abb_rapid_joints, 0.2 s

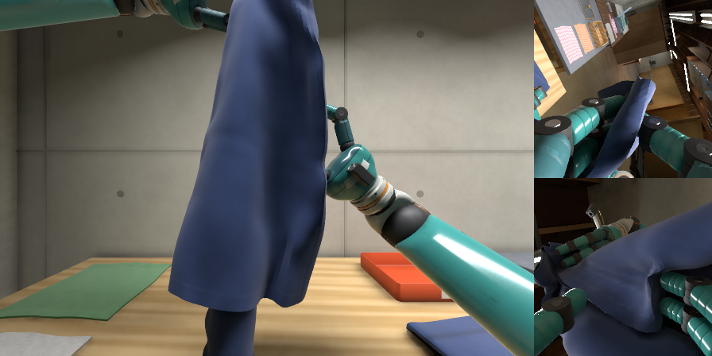R joints 44 13 -4 81 -36 64 -80, 503 -38 398, -2 74 67, -2 67 -74, 59, tips 0 -39 146, 12 38 147, -12 38 147. L joints 93 48 -34 69 -40 71 -64, 501 13 584, -9 -98 -17, -35 -13 93, 0, tips 0 11 146, 12 -5 147, -12 -4 147. Torso joints 486. Base. Head 0 0. Camera 198 0 315, 100 0 0, 0 -100 0
T_ROB_R: MoveAbsJ [43.6,12.9,-3.8,80.9,-36.1,63.8,-79.7], vmax, fine, tool0;
T_ROB_R: g_MoveTo 59.4;
T_ROB_R: Set_thumb [0.0,-38.6,145.8];
T_ROB_R: Set_index [11.5,38.0,146.8];
T_ROB_R: Set_middle [-11.5,38.0,146.8];
T_ROB_L: MoveAbsJ [93.2,47.7,-33.8,68.7,-40.5,71.5,-63.7], vmax, fine, tool0;
T_ROB_L: g_MoveTo 0.0;
T_ROB_L: Set_thumb [0.0,10.7,146.1];
T_ROB_L: Set_index [11.5,-4.5,147.1];
T_ROB_L: Set_middle [-11.5,-4.2,146.6];
Set_torso [485.6];
Set_base [0.0,0.0,0.0];
Set_head [0.0,0.1];

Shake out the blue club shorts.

T_ROB_R: MoveAbsJ [43.4,12.8,-3.9,81.0,-36.1,63.8,-79.7], vmax, fine, tool0;
T_ROB_R: g_MoveTo 63.1;
T_ROB_R: Set_thumb [0.0,-42.7,145.8];
T_ROB_R: Set_index [11.5,41.5,146.8];
T_ROB_R: Set_middle [-11.5,41.5,146.8];
T_ROB_L: MoveAbsJ [93.2,47.7,-33.9,68.6,-40.4,71.5,-63.6], vmax, fine, tool0;
T_ROB_L: Set_thumb [0.0,-21.4,126.2];
T_ROB_L: Set_index [11.5,21.7,132.0];
T_ROB_L: Set_middle [-11.5,20.0,132.3];
Set_base [-0.1,0.2,0.0];
Set_head [0.0,0.2];
